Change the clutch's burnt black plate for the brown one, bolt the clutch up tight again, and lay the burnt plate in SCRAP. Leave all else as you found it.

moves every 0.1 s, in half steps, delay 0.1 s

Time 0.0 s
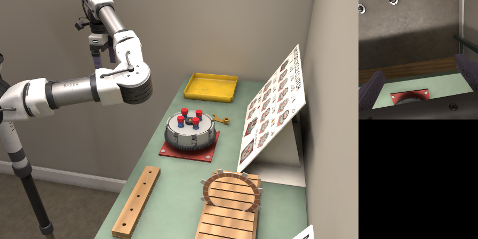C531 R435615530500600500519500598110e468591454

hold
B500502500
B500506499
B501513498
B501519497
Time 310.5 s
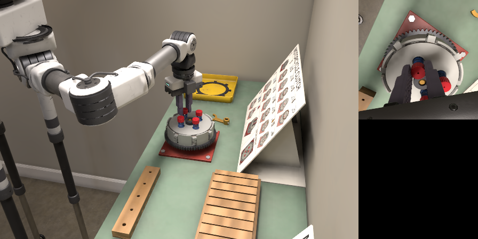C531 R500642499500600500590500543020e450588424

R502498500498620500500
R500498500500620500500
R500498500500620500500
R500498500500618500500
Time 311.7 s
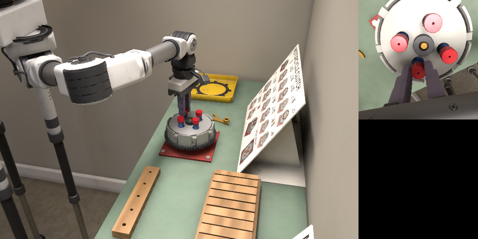C531 R500642499500600500447500415020e449576425

R500498502500618500500
R500498502500612500515
R500498502500582500514
R500498502500548500500
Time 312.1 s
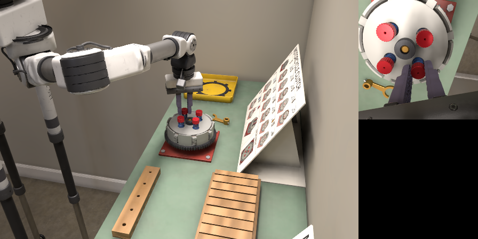C531 R500642499500600500400500494020e448571426

R500498502500522500500
R500498502500498500500
R500498500498450500500
R502500500500404500500e505528495
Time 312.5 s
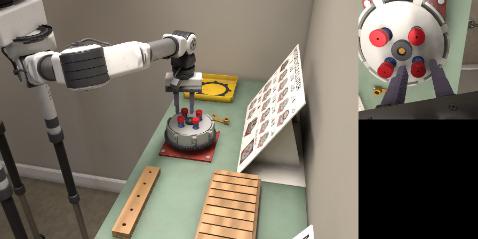C531 R500641499500600500400500502034e448569427

R502500500500386500500
R500500498500382500500
R498500500500382500500
R498502500500382500500
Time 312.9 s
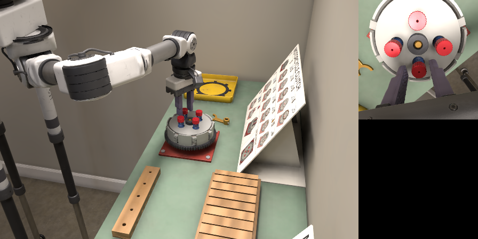C531 R500641499500600500433500426034e449574425

R500500500500382500500
R500500502500382500500e506528497
R498500500500382500500
R498502500500382500500
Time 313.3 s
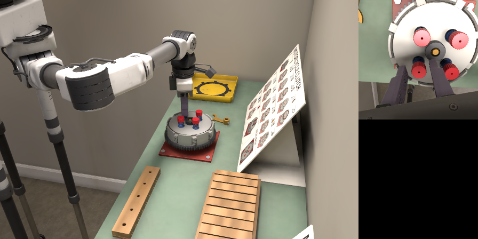C531 R500641499500600500516500401034e449580425

R500500500500382500500
R500500500500382500500
R502500500500382500500
R502500500500382500500
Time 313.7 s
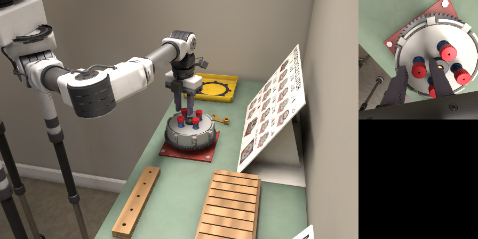C531 R500641499500600500581500441034e450584424

R500500500500382500500e502518500
R500500500500384500500
R500500500500384500500
R500500500500382500500
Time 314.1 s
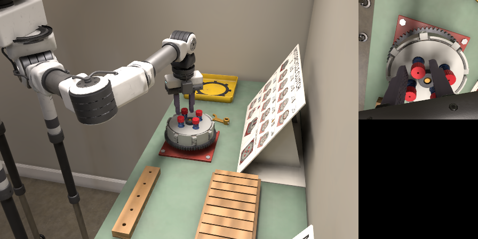C531 R500641499500600500593500536034e450587424

R500502500500382500500
R500502500500382500500
R500500500500382500500e505518503
R500498500498382500500
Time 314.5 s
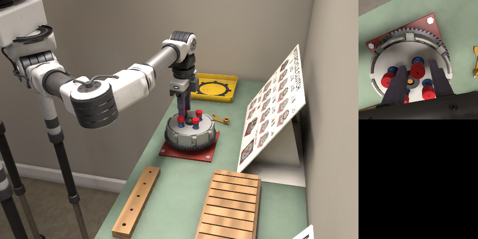C531 R500642499500600500530500595034e450590424

R500500500498382500500
R500500500500388500466
R500500500500418500500
R500500500500452500500
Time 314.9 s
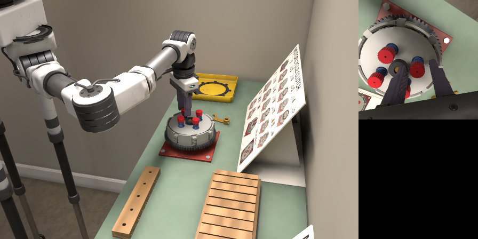C531 R500641499500600500449500586034e451592424

R500500500500478500500
hold
hold
hold
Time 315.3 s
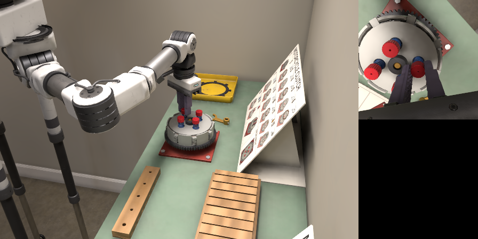C531 R500642499500600500437500577020e451593424

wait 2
R500500502500550500500
R500498502500600500500
R500498500500618500500e500498500
R500498500500618500500
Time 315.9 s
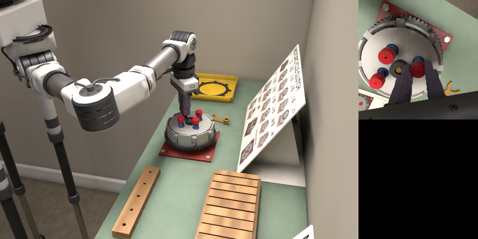C531 R500642499500600500469500595020e451592424

R500498502500618500500
R500498502500618500500
R500498502500618500500
R501498504500618500500
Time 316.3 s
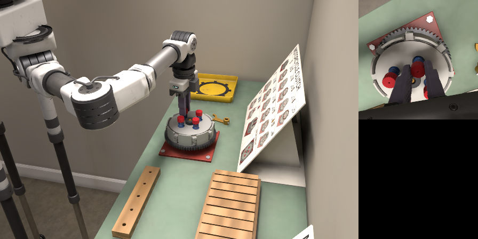C531 R500642499500600500554500584020e451590424

R501498504500618500500
R501500504500618500500
R503500504500618498500e500488502
R503500504500620498500
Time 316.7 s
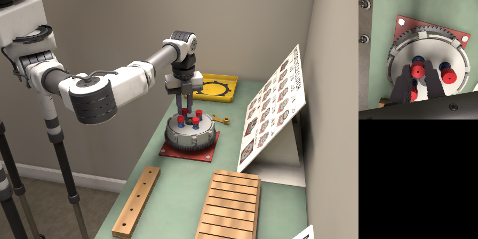C531 R500642499500600500599500511020e450587424

R503500504500620498500
R503500504500618498500
R503498504500618498500
R503498504500618498500
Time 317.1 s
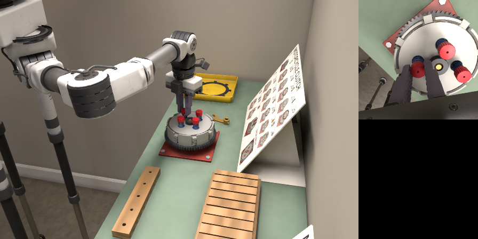C531 R500642499499600499578500437020e450583424

R503498504500618498500e501484504
R503498504500618498500
R503498504498618498500
R503498504498618498500
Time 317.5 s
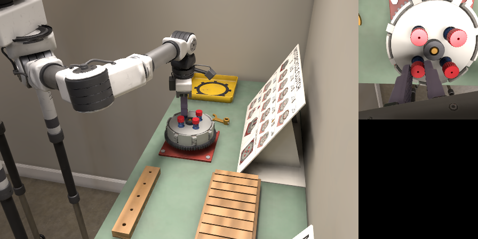C531 R500642499499600500489500401020e449580424

R500498502500618498500
R500498502500618498500
R500498502500618500500e499478506
R500498500500612500514
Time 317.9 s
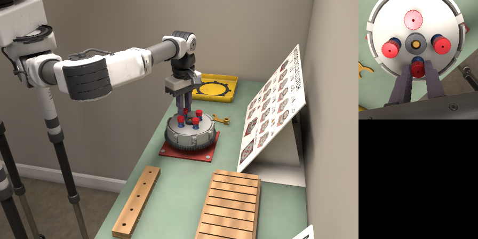C531 R500642499500600500416500446020e448574426

R500498500500582500500
R500498500500548500500
R500498498500522500500
R500500498500498500500
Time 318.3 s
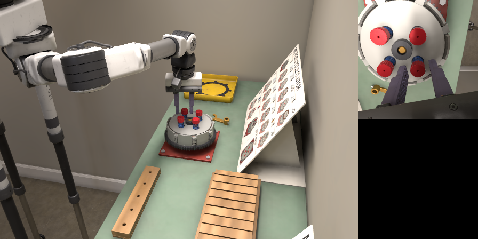C531 R500641499500600500400500506034e448570427

R500502500500450500500
R500502502500406500500
R500500500500386500500e505532495
R500500500500382500500
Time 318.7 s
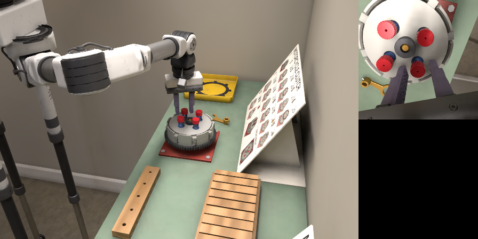C531 R500642499500600500404500473034e448572426

R500500500500382500500
R502500500500382500500
R500500500500382500500
R500502500500382500500
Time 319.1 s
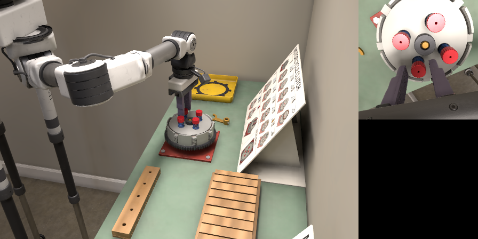C531 R500642499500600500461500408034e449578425

R500502500500382500500
R502500500500382500500
R500498500500382500500e504522499
R500498500500382500500
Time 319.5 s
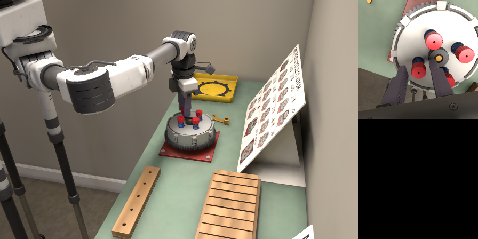C531 R500642499500600499547500412034e450582424

R500500500500382500500
R500500500500382502500
R500500500500382502500
R500500500500382500500
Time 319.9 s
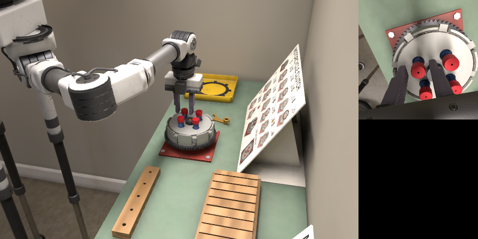C531 R500641499500600500598500482034e450586424

R500500500500382500500
R500500500500384500500e502520500
R500502500500384500500
R500502500500382500500
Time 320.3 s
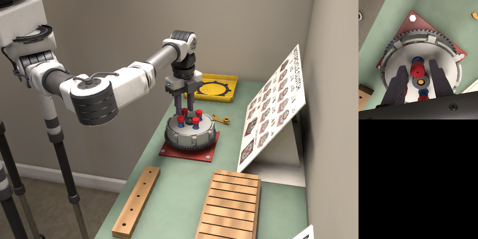C531 R500641499500600500576500565034e451589424

R500500500500382500500
R500498500500382502500
R500500500500382502500
R500500500500388500466
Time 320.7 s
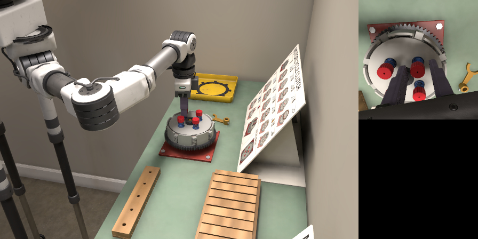C531 R500641499500600500497500600034e451592424

R500500500500418500500
R500500500500452500500
R502500500500478500500
hold
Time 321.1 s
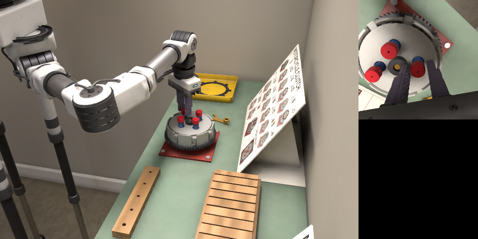C531 R500642499500600500439500579021e451593424

hold
hold
R500500500
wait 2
R500500500500550500500e500500500
R500500500500600500500
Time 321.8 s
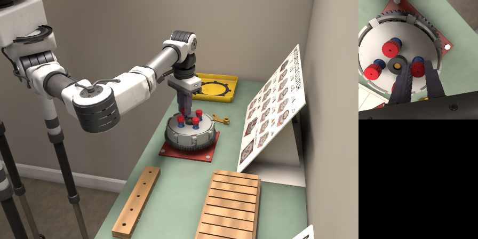C531 R500642499500600500437500578020e451593424

R500500502500616500500
R502500502500618498500e500494500
R500500502500618498500
R500502502500618500500
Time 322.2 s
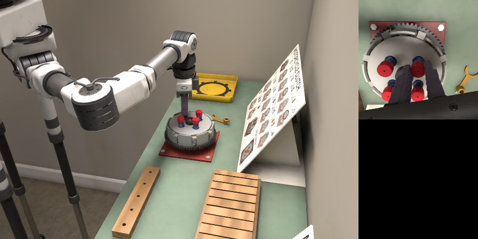C531 R500642499500600500513500599020e451592424

R500500502500618500500
R500500502500618500500
R500500502500618500500
R501500504500618500500
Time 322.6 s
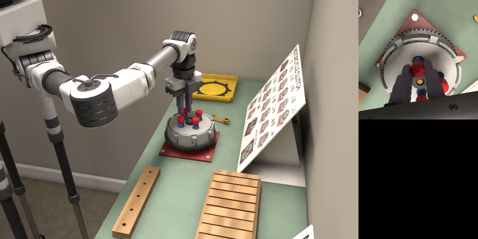C531 R500642499500600500585500552020e450589424

R501500504500618500500e500488502
R501500504500616500500
R500500502500616500500
R500500502500618500500
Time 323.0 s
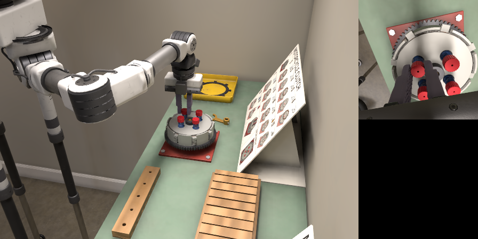C531 R500642499500600500594500466020e450586424

R502500502500618500500e500488502
R502500502500618500500
R502500502498618500500
R502500502498618500500
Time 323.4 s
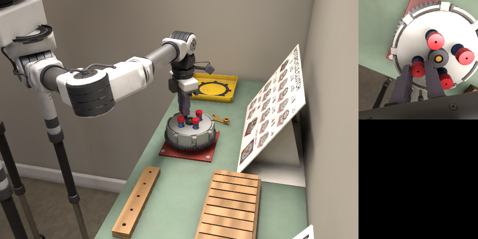C531 R500642499500600500543500410020e449582424

R502500502498618500500
R502500502498620498500
R502498500500620498500e496480503
R498498500500620500500
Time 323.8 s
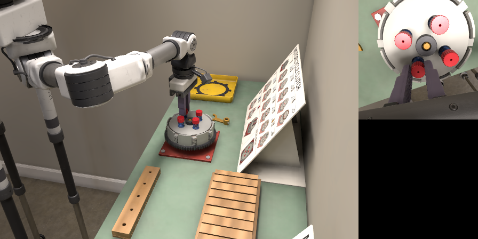C531 R500642499500600499448499415021e449577425

R498500502500620500500
R500500502500616500500
R500500500500586500500
R500500500500550500500
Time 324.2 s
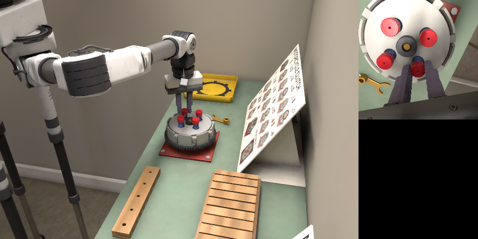C531 R500642499500600500401500486021e448572426

R500500500500524500500
hold
hold
R500500500500502500516
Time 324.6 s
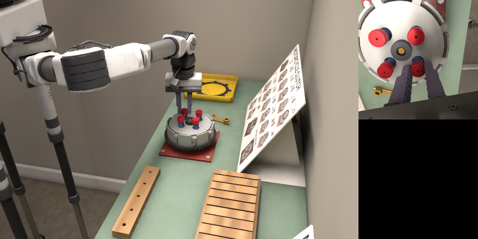C531 R500642500500600500400500508021e448570426

hold
hold
hold
hold
hold
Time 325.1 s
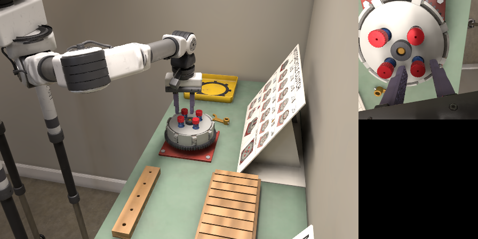C531 R500642499500600500400500509037e448570426

R500496500
R500480500
R500462500e496490501
R499450494500498500500
R499446484500494500500
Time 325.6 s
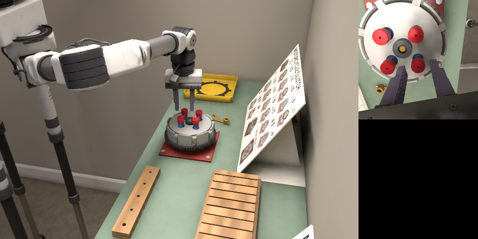C531 R500637500500600500400500509037e448569426

R499446470500490500500
R501446457500486502540
R503444443500482502540
R502442435500478500540
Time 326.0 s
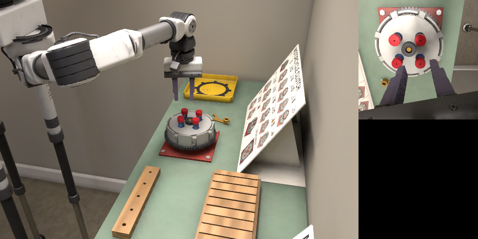C531 R500627495500600500400500503037e442565424

R502448437500480500540
R502456447500484500532
R502468459498488500500
R500478472498490500500
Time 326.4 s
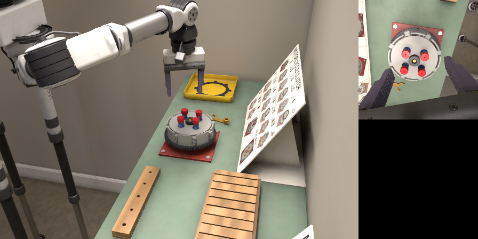C531 R500614480500600500401500487086e434563419

R498488486
hold
hold
hold
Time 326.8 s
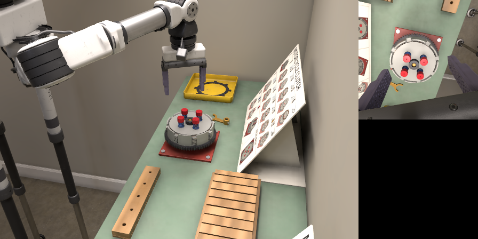C531 R500611476500600500402500482090e432562419

hold
hold
hold
hold
